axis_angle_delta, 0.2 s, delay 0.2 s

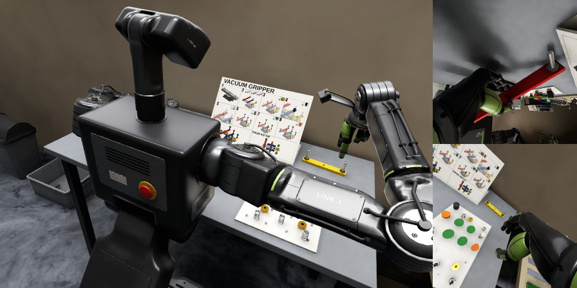R 337 -419 264, 0 0 -100, 100 0 0, 45, tips 15 17 124, 24 77 126, 6 77 126, -10 40 66, -22 39 59. L 438 90 60, -17 -98 7, 40 0 91, 25, tips 15 -26 124, 24 -66 126, 6 -66 125, -10 -40 62, -21 -39 57. Base. Camera -411 -359 660, 77 35 -53, 44 -89 6

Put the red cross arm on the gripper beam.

right position: 0.0 0.0 0.0; gripper: 4.5; thumb: 0.0 0.0 0.0; index: 0.0 0.0 0.0; middle: 0.0 -0.1 0.0; ring: 0.0 0.0 0.0; little: 0.0 0.0 -0.1
left position: -0.1 0.0 0.7; gripper: 1.0; thumb: 0.2 -2.1 -0.6; index: -0.2 1.2 -0.3; middle: 0.0 1.1 -0.4; ring: 0.0 0.0 -0.4; little: 0.0 0.0 -0.3
base: 0.0 0.0 0.0
